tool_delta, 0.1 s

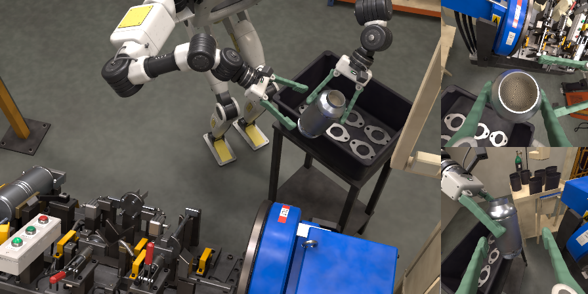R 187 1284 994, 83 49 -26, -32 6 -94, 124. L 276 1297 994, -50 77 -40, -84 -33 42, 99. Camera 2466, -3 83 55, 100 3 0

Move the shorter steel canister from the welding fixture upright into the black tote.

R501499463500500500500 L464477482510498511490
